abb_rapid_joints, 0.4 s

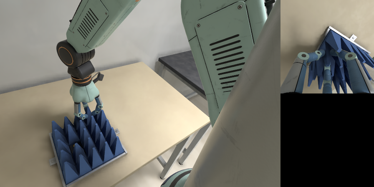R joints -34 24 110 -7 41 -152, 362 255 85, -2 -3 -100, -98 -21 3, 17, tips 0 -15 145, 15 9 146, -15 9 146. Torso joints 274. Base. Camera -44 269 538, 66 -37 -65, -38 -91 13
MoveAbsJ [-34.3,24.4,109.9,-7.4,41.3,-152.3], vmax, fine, tool0;
g_MoveTo 17.4;
Set_thumb [0.0,-15.3,145.4];
Set_index [15.0,9.0,145.9];
Set_middle [-14.8,8.9,145.6];
Set_torso [274.4];
Set_base [0.0,0.0,0.0];

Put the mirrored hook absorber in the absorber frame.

MoveAbsJ [-34.1,25.8,110.1,-7.6,39.8,-152.3], vmax, fine, tool0;
g_MoveTo 2.1;
Set_thumb [0.0,-6.1,141.2];
Set_index [-2.0,2.6,136.9];
Set_middle [1.4,2.7,137.3];
Set_base [-0.1,0.1,0.0];
